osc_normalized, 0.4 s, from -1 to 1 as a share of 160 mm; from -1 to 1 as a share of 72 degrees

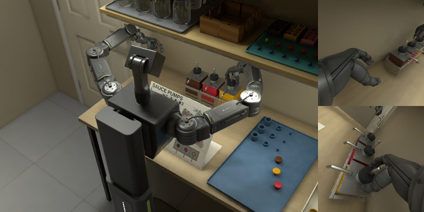R 627 -115 199, 0 -1 -100, 32 95 -1, 54, tips 12 6 105, 20 72 105, 5 72 105, -8 34 56, -18 33 50. L 580 359 243, -16 -62 -77, -97 25 0, 49, tips 13 -8 104, 20 -70 106, 5 -70 106, -8 -34 55, -18 -33 50. Base. Camera -767 -805 1391, 56 50 -66, 62 -78 -6

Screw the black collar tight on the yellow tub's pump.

[0.000, 0.000, 0.000, 0.000, 0.000, 0.000, 0.02, 0.000, 0.045, 0.000, 0.000, -0.055, 0.000, 0.000, -0.050, 0.000, 0.000, 0.000, 0.000, 0.000, 0.000, 0.000, 0.000, 0.000, 0.000, 0.000, 0.000, 0.000, -0.21, 0.000, 0.000, 0.000, 0.000, 0.000, 0.000, 0.000, 0.000, 0.000, 0.000, 0.000, 0.000, 0.000, 0.000, 0.000, 0.000, 0.000, 0.000]
